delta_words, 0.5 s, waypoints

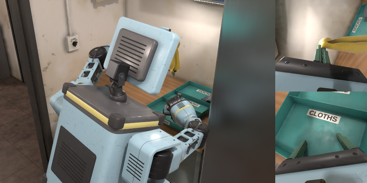R 217 949 1459, 11 78 61, 98 0 -18, 100. L 213 556 1703, 67 32 68, -22 95 -23, 2. Base. Camera 969, 0 47 88, 100 0 0

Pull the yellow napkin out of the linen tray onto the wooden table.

R left 1 down 5 near 2 tipnear 1 open 1 L left 2 up 3 away 1 tipaway 0 close 2 B500500500
